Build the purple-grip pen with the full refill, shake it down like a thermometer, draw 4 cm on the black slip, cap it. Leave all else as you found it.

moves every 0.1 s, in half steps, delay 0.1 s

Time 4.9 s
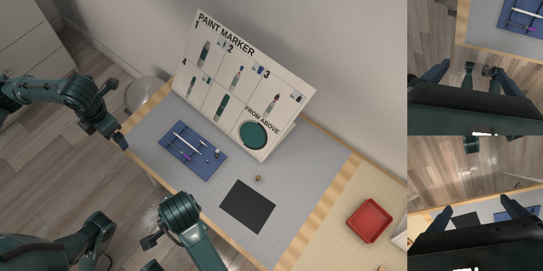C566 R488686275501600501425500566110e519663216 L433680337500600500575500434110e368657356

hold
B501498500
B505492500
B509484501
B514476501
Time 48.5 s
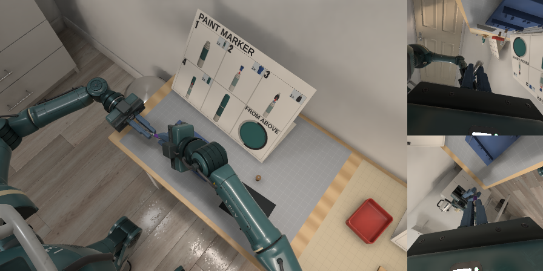C566 R471676333441564550488555417007e539643239 L462687340576509435565500576010e356681337

R499502501460542534500
hold
hold
R499502501500500500500
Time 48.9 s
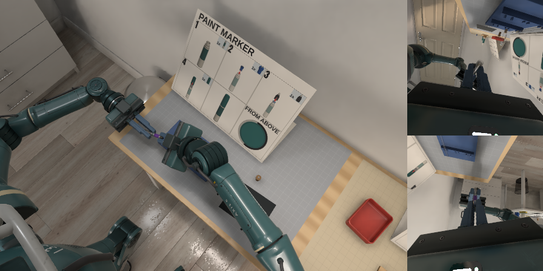C566 R471676333441563550458530414006e539641239 L462687340576509435565500576010e356681337

R499502501500500500514
hold
hold
hold
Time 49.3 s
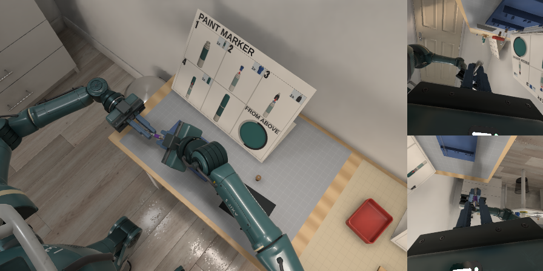C566 R471676333441563550458529414020e539641240 L462686339576509435565499576010e356681337

R503498497503498497500
R524482482517482480500
R549468465534462463500
R569478453544446450500
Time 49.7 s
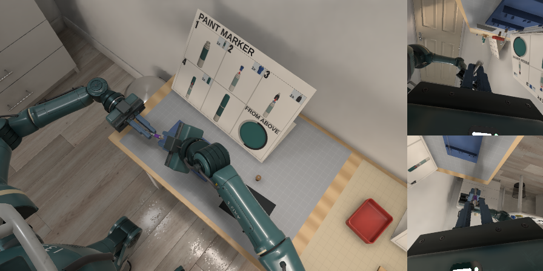C566 R476672330443565551474544414020e541640235 L462686339576509435565499576010e356681337

R579500446547438445500 L501498499504500499500
R586516445547432442500 L511488492521506496500
R589526445548430441500 L523474483542512492500
R592536445547426442500 L534462475559516489500
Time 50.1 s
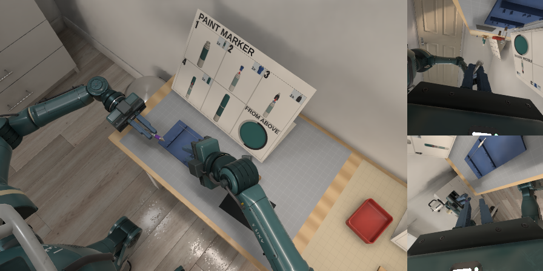C566 R493674318448571548536569437020e547645221 L464684338573517434568486572010e358680339

R592542445544426445500 L538456470568518486500
R592548445542424446500 L541452467571518483500
R592552445541422448500 L542450469571520483500
R592560448541418450500 L544450470572520484500
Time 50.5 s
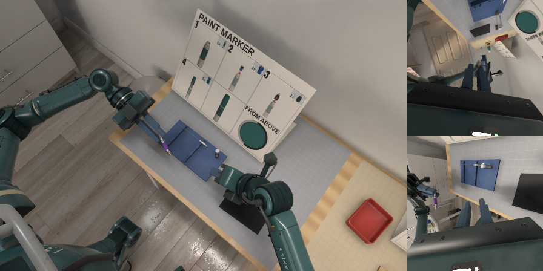C566 R512684306452576543582557491020e550653208 L473674331568541439572447545010e367675344

R592566448540416452500 L542450472572520484500
R586572448538418456500 L544452473569518484500
R581574450538418459500 L545452475571518483500
R569568456533428467500e497518475 L548450475572520484500
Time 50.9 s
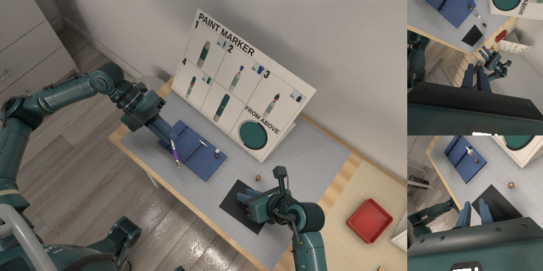C566 R530698295453580537582523553020e549659199 L482664325567561457568426501010e379667349

R555554465524442473500 L548450477572520484500
R541538473518458479500 L548448477572520484500e564442510
R530526482514470486500 L548448477571518483500
R516514490507484493500 L548448477571518483500
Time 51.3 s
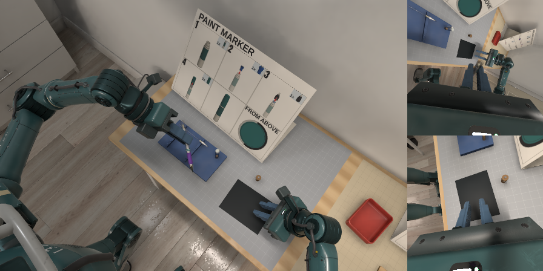C566 R539707289454582534561502579020e549661197 L492654320570569482556431453010e393655351

L549448482571520483500
L551446480572520484500
L551446477572520484500
L551446477571520483500
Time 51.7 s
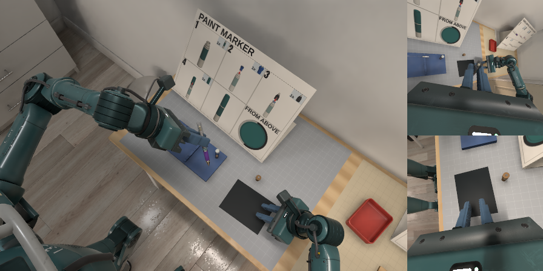C566 R540708288454582533559501580020e549662197 L503643316577564506540460417010e406644349

L549448479568518483500e540448483
L544452482561516484500
L535458484551514489500
L521476493528508494500
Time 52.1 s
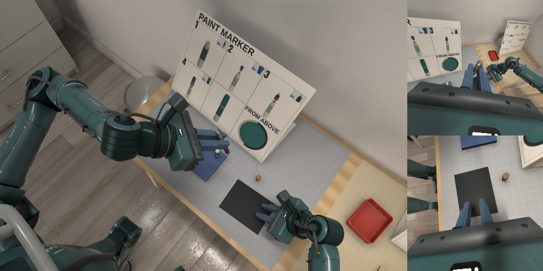C566 R539708288454582533559501580020e549662197 L512633312585549522526497404010e413635346

L508492497
L501500501501500499500
L500500500
hold
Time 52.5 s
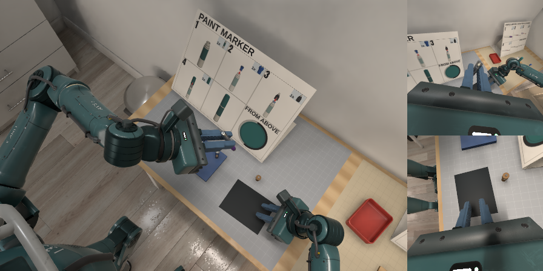C566 R539708288454582533559501580020e549662197 L513632312586546523525502403010e414634345

L500526500497500506500
L503654500489500531500
L506744500484500550500e518588501
L507564501496500513500
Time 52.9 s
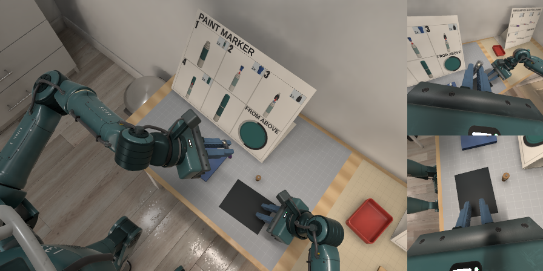C566 R539708288454582533559501580020e549662197 L514659312575563520525500403010e416644346

L503342503510500470500e492438497
L493436499503500492500
L492650497490500533500e507552501
R503504503500500500500 L501554499497500508500
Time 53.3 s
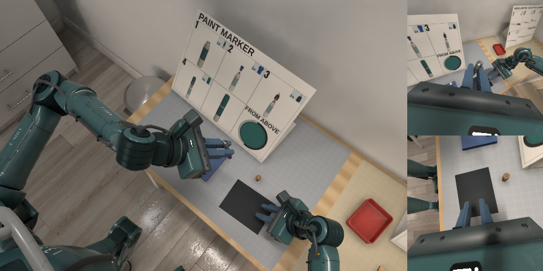C566 R539708288454582533559501580020e549662197 L514658312575563520525501403010e416644346

L501346493510500467500e496440496
L494450492503500492500
L492656497490500533500e503554503
L501560504496500510500
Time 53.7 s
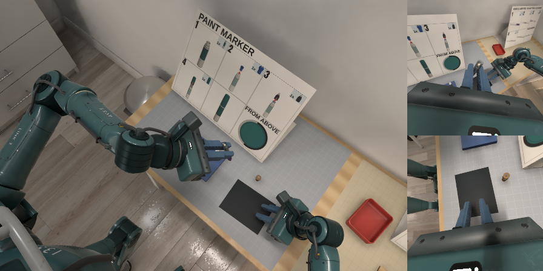C566 R540708288454582533559501580020e549662197 L513658311575563520525501403010e416644346

R500498500 L503350500508500469500e492444497
L492450497503500492500
L484658501490500533500
L494562506497500511500e494524506
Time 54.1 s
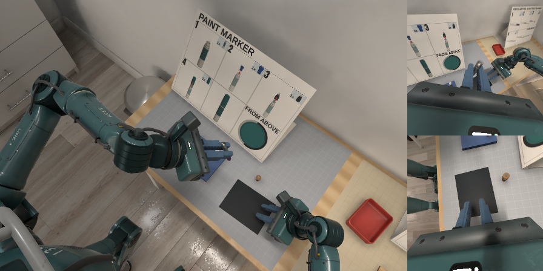C566 R540708288454582533559500580020e549662197 L512659312575563520525500403010e415645346

L500348497510500470500
L501446490503500492500e503472497
L503656494490500533500
L503554506496500510500
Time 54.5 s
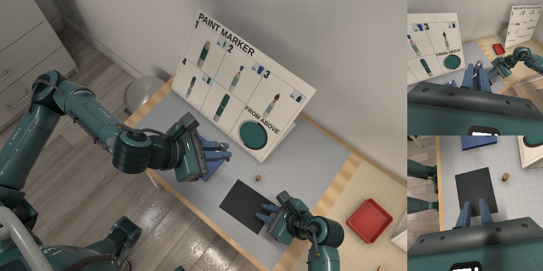C566 R540708288454582533559501580020e549662197 L513658311575563520525501403010e415644346

L494342506510500470500e486442500
L493440501504500493500
L504656501490500533500e513552499
L510564504496500510500
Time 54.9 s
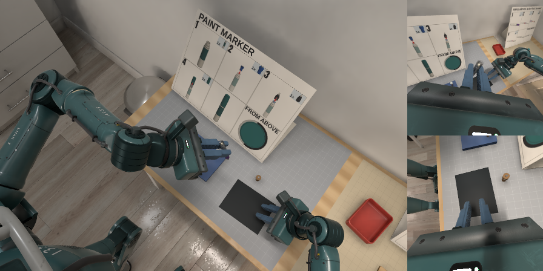C566 R540708288454582533559501580020e549662197 L513657312575563520525501403010e415643346

L500358497508500472500
L490448493503500492500e494476500
L493654499490500533500
L501554507496500510500
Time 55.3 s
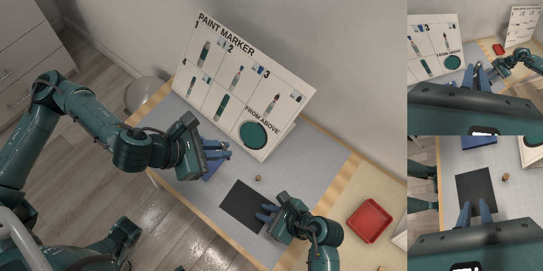C566 R540708288454582533559501580020e549662197 L512658312575563520525500403010e415644346

L499342501510500470500e492440497
L494448494503500494500
L497654497490500533500e506552503
L506564503496500510500
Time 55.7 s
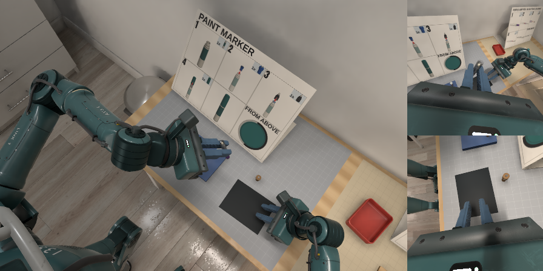C566 R540708288454582533559500580020e549662197 L512657312575563520525500403010e415643346

L501352499510500470500
L493448493503500492500e497478500
L492660497490500533500
L499560504496500510500e497520503
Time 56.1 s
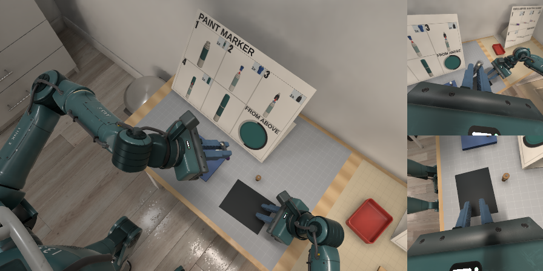C566 R540708288454582533559500580020e549661197 L512658312575563520525500403010e415644346

L501348499510500470500
L500442494503500492500e503474497
L506660497490500533500
L513562504496500510500e506522500
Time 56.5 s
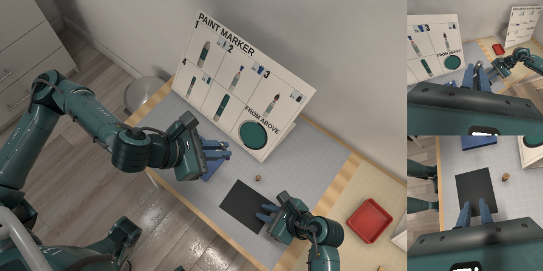C566 R540708288454582533559500580020e549661197 L513658311575563520525500403010e415644346

L510346501510500470500
L499442496504500493500
L496658499490500533500e506556503
L500568511496500510500
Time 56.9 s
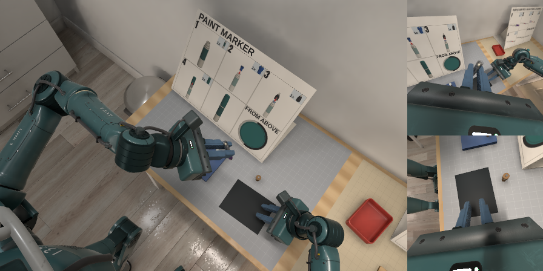C566 R540708288454582533559500580020e549662197 L514658311575563520525501403010e416644345

L497354511508500469500
L490450501504500493500e492480503
L492662497489500534500
L504560501496500510500e501520501
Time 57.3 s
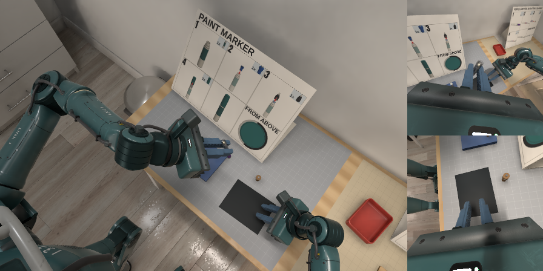C566 R540708288454582533559500580020e549661197 L513659313575563520525500403010e415644346

L507350499510500470500
L499446496504500493500e497476500
L493662499490500533500
L503562508496500510500e496524504
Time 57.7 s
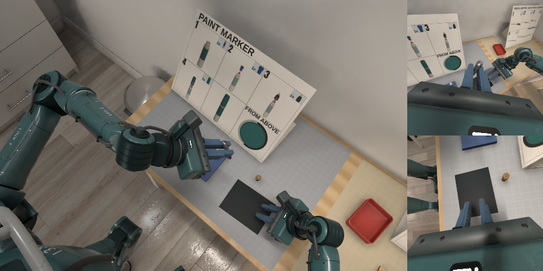C566 R540708288454582533559501580020e549662197 L513659313575563520525501403010e415645346

L504322504510500465500
L497294497513500462500
L499420499
hold
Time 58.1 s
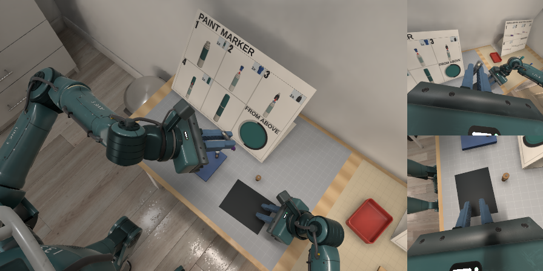C566 R540708288454582533559500580020e549662197 L514633313585547523525501403010e414635345

hold
hold
hold
hold
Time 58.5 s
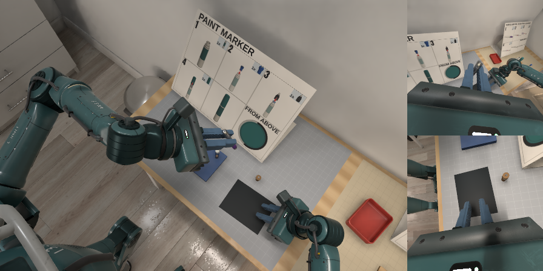C566 R540708288454582533559501580020e549662197 L514633313585547523525501403010e414636345

L500504500
hold
hold
hold
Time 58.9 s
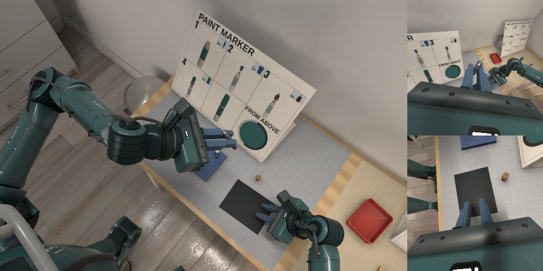C566 R540708288454582533559501580020e549662197 L514633313585547523525501403010e414636345

L494646494490500530500e504544504
L486744486483500551500
L492570492494500514500
L499348499510500470500e492442497
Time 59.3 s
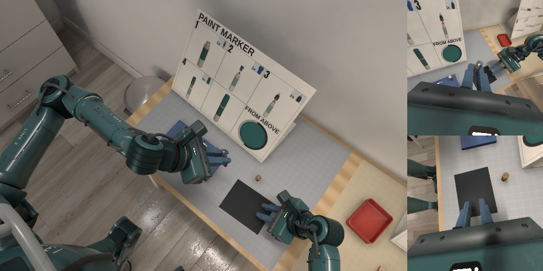C566 R540709289454582533559501580020e549661197 L513658312576562519525500403010e415645346

L499444499504500493500
L503648497492500531500
L510556501496500510500e510520499
L507352499508500469500
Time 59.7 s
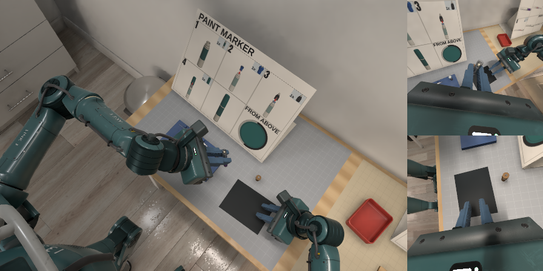C566 R540708289454582533559501580020e549662197 L514658312576562520525500403010e416644346

L496452493503500492500e497478500
L494664494490500533500
L503564503496500510500e503522500
L503348500510500470500
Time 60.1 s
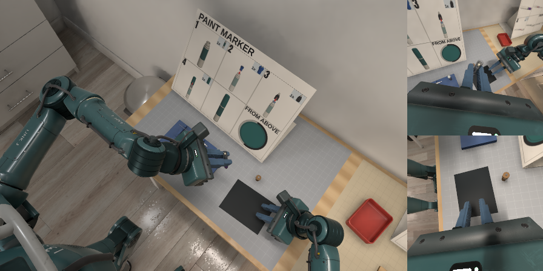C566 R540709289454582533559501580020e549662197 L514659312576562520525500403010e416645346

L494444497504500493500e497474500
L492654500490500533500
L499560504496500510500e497522503
L500352497510500470500
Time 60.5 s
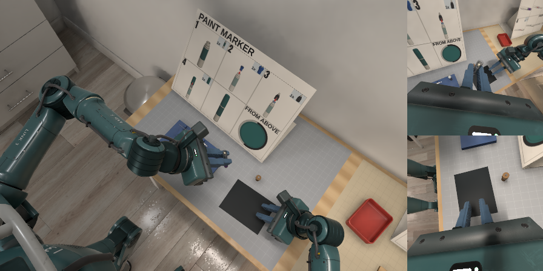C566 R540709289454582533559501580020e549662197 L514659312576562520525500403010e415644346

L496448493503500492500e499476499
L496658499490500533500
L506562508496500510500
L507358504508500472500e492450500
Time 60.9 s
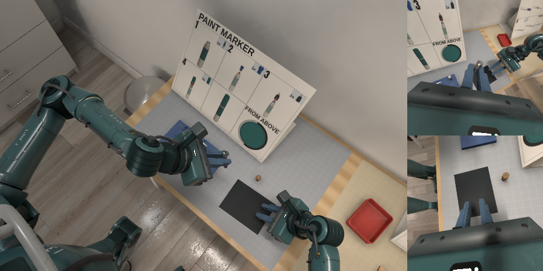C566 R540709289454582533559501580020e549662197 L514659312576562520525500403010e415645346

L499452499503500492500
L496660501490500533500e503556503
L499560510496500510500
L494352508510500470500
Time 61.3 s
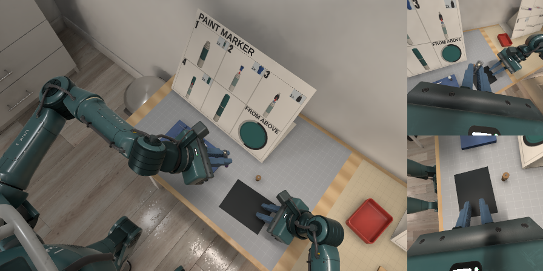C566 R540709289454582533559501580020e549662197 L514660313576562520525500403010e415645346

L489444497504500493500e492476503
L493654496490500533500
L503552506496500510500e497516503
L500350508508500472500
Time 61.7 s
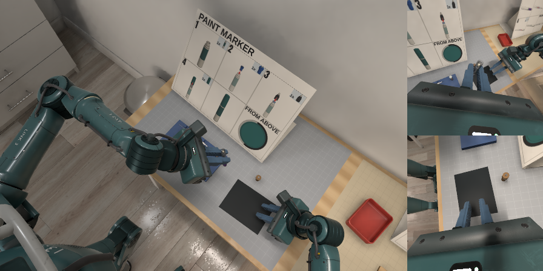C566 R540709289454582533559501580020e549662197 L513659313576562520525500403010e414645346

L496446501504500493500
L499658496490500533500e511556500
L507560493496500510500
L503348486510500470500e499438496
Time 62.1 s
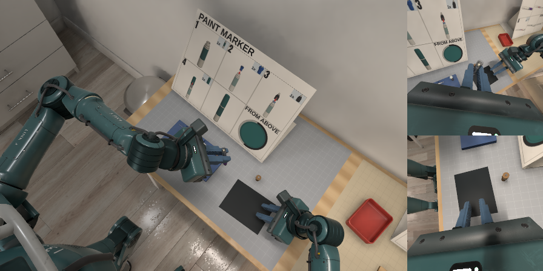C566 R540708289454582533559501580020e549661197 L514660313576562520525500403010e414645346

L496444484503500492500
L496652493490500533500e508552500
L501558504496500510500
L497348503510500470500e489442500
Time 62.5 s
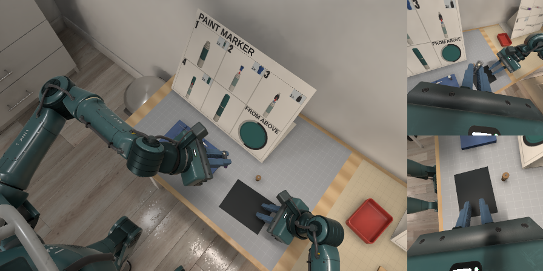C566 R540709289454582533559501580020e549662197 L513659312576562520525500403010e415645346

L489446500503500492500
L490658501490500533500e501556504
L500564506496500510500
L500350500510500470500e494442497
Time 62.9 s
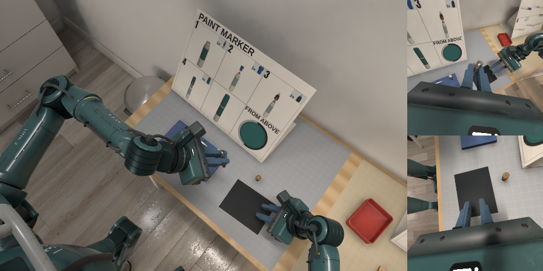C566 R540709289454582533559501580020e549661197 L513659313577561520525500403010e414645346

L496452490503500494500
L500660492489500534500e513554499
L507560501496500510500
L504344504510500470500
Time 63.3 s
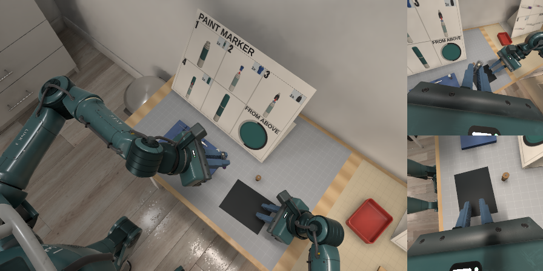C566 R540708289454582533559501580020e549661197 L513659312576562520525500403010e415645346

L496444499504500493500e497476500
L496652499490500533500
L503560503496500510500e497520503
L501348499508500469500
